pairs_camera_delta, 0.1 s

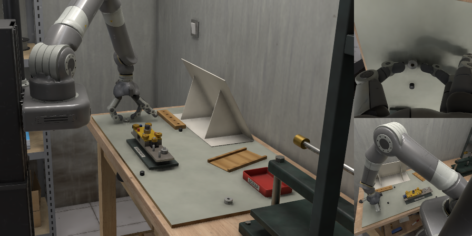R -222 4 2105, -2 95 32, 90 -13 42, 36, tips 0 -31 158, 30 122 160, 0 28 160, -30 125 157. Base. Camera 707, 3 -95 -32

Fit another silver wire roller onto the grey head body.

position x=+0 y=+5 z=+1 grip=+1 thumb thumb_x=+0 thumb_y=+0 thumb_z=+0 index index_x=+0 index_y=+4 index_z=-4 middle middle_x=+0 middle_y=+0 middle_z=+0 ring ring_x=+0 ring_y=-1 ring_z=+1 | base forward=+0 left=+0 turn_left=+0.0
